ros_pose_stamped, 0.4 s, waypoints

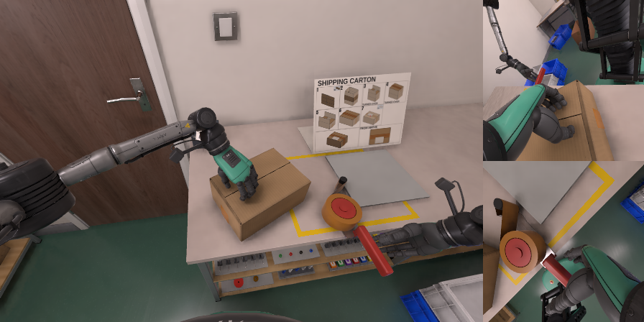R 314 -383 877, -6 89 -44, 33 -40 -86, 96, tips 15 -12 123, 21 106 124, 4 106 125, -12 106 122, -28 104 102. L 428 17 954, 7 -4 -100, 64 77 1, 43, tips 15 -18 125, 21 -76 125, 4 -76 125, -12 -76 122, -27 -79 109. Base. Head 0 45. Camera 91 0 1430, 69 0 -72, 0 -100 0
right_pose: {position: {x: 0.3142, y: -0.3825, z: 0.8769}, orientation: {x: -0.835, y: -0.158, z: -0.060, w: 0.524}}
right_gripper: {position: 0.0960}
right_thumb: {thumb_x: 0.0151, thumb_y: -0.0123, thumb_z: 0.1229}
right_index: {index_x: 0.0209, index_y: 0.1061, index_z: 0.1240}
right_middle: {middle_x: 0.0041, middle_y: 0.1063, middle_z: 0.1254}
right_ring: {ring_x: -0.0122, ring_y: 0.1064, ring_z: 0.1221}
right_little: {little_x: -0.0278, little_y: 0.1044, little_z: 0.1022}
left_pose: {position: {x: 0.4280, y: 0.0168, z: 0.9537}, orientation: {x: 0.341, y: 0.939, z: -0.008, w: 0.039}}
left_gripper: {position: 0.0434}
left_thumb: {thumb_x: 0.0151, thumb_y: -0.0176, thumb_z: 0.1245}
left_index: {index_x: 0.0211, index_y: -0.0760, index_z: 0.1252}
left_middle: {middle_x: 0.0045, middle_y: -0.0760, middle_z: 0.1254}
left_ring: {ring_x: -0.0122, ring_y: -0.0764, ring_z: 0.1217}
left_little: {little_x: -0.0274, little_y: -0.0788, little_z: 0.1094}
base: {forward: 0.0000, left: 0.0000, turn_left: 0.000}
head: {pan: 0.000, tilt: 0.786}

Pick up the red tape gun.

right_pose: {position: {x: 0.3099, y: -0.3598, z: 0.8376}, orientation: {x: -0.837, y: -0.156, z: -0.061, w: 0.522}}
right_thumb: {thumb_x: 0.0152, thumb_y: -0.0118, thumb_z: 0.1227}
right_index: {index_x: 0.0209, index_y: 0.1062, index_z: 0.1244}
right_middle: {middle_x: 0.0042, middle_y: 0.1068, middle_z: 0.1253}
right_ring: {ring_x: -0.0122, ring_y: 0.1065, ring_z: 0.1221}
right_little: {little_x: -0.0277, little_y: 0.1042, little_z: 0.1029}
left_pose: {position: {x: 0.4273, y: 0.0172, z: 0.9498}, orientation: {x: 0.342, y: 0.939, z: -0.008, w: 0.037}}
left_gripper: {position: 0.0426}
left_thumb: {thumb_x: 0.0160, thumb_y: -0.0182, thumb_z: 0.1246}
left_index: {index_x: 0.0204, index_y: -0.0741, index_z: 0.1257}
left_ring: {ring_x: -0.0122, ring_y: -0.0767, ring_z: 0.1209}
left_little: {little_x: -0.0273, little_y: -0.0786, little_z: 0.1094}
base: {forward: 0.0000, left: 0.0001, turn_left: 0.000}
